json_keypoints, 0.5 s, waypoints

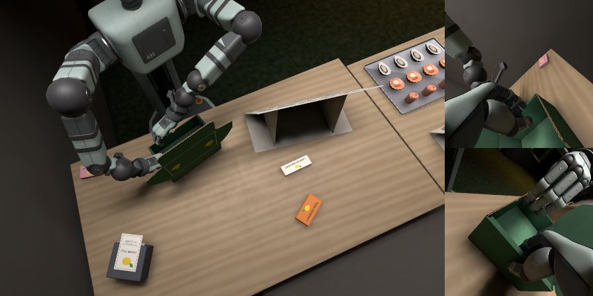R 415 -256 836, -1 -1 -100, 4 100 -1, 5, tips 12 31 104, 17 48 105, 3 49 104, -10 49 101. L 354 -190 901, 2 -28 -96, -5 96 -28, 14, tips 13 -26 104, 18 -53 105, 3 -53 105, -11 -54 102. Base. Camera 818 -199 1732, -32 18 -93, 63 78 -6
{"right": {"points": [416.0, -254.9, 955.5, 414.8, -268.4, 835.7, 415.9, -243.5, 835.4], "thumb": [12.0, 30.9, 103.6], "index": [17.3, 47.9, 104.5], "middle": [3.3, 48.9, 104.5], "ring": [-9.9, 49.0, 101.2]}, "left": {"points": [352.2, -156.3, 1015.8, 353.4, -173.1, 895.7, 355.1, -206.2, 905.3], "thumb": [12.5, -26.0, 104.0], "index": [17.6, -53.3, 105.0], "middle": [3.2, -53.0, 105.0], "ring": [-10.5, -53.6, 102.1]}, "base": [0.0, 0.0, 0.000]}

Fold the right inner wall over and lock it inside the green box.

{"right": {"points": [415.7, -254.8, 954.8, 414.7, -266.1, 834.9, 415.7, -245.6, 834.7], "thumb": [13.0, 45.9, 97.5], "index": [16.9, 39.6, 101.3], "middle": [3.7, 45.2, 102.9], "ring": [-9.7, 46.5, 100.2]}, "left": {"points": [364.8, -36.2, 1032.4, 367.5, -58.0, 913.2, 371.3, -90.8, 924.4], "thumb": [12.6, -25.8, 104.0], "index": [17.6, -53.8, 105.1], "middle": [3.2, -52.9, 105.0], "ring": [-10.5, -54.2, 102.1]}, "base": [0.0, -0.1, 0.000]}
